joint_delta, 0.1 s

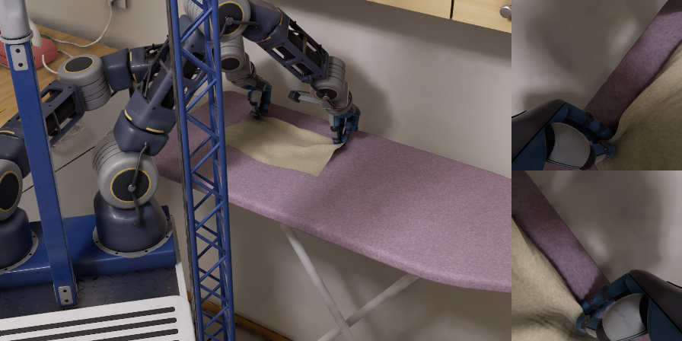R joints 82 28 8 109 41 20 -69, 388 -619 895, -7 6 -100, 73 -68 -9, 3, tips 14 28 104, 19 44 106, 6 45 105, -8 35 51. L joints -28 83 96 69 -111 78 52, 542 -460 895, -6 7 -100, -68 72 9, 1, tips 13 -33 104, 20 -45 106, 5 -47 105, -8 -35 51. Torso joints 462. Camera -1206 -165 1906, 82 -13 -55, -18 -98 -3

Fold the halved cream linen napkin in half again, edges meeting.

R573501580522559460422531t498487500i501519499m499518500r500499504 L519499493546469478537535t500519500i500482500m500482499r500501504
